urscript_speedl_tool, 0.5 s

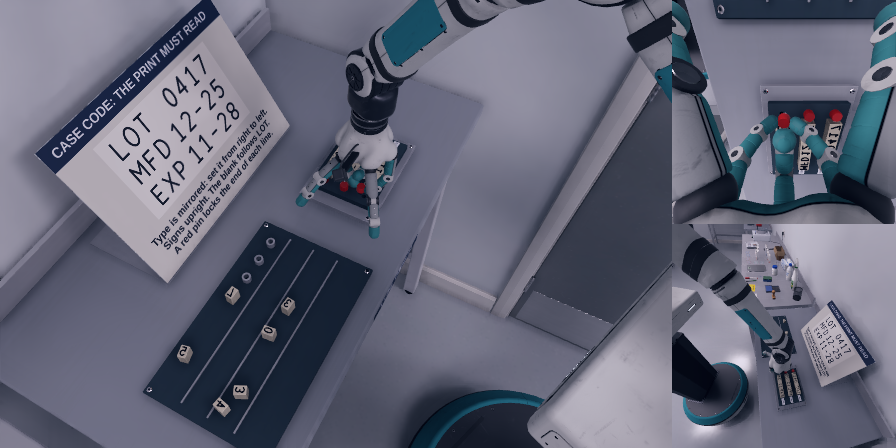R 48 788 602, -5 100 -8, -15 8 99, 87, tips 0 -119 127, 112 -36 129, 8 12 146, 13 -17 94, -13 -6 147. Base. Camera 849, 0 83 55, 100 0 0

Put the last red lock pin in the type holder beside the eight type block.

speedl(in_tool([-0.015, 0.010, 0.019, 0.00, 0.00, 0.00]), a=5)
rq_move(139)
set_thumb([0.000, 0.000, 0.000])
set_index([0.000, 0.000, 0.000])
set_middle([0.000, 0.000, 0.000])
set_ring([0.000, 0.000, 0.000])
set_little([0.000, 0.000, 0.000])
set_base([0.000, 0.000, 0.000])
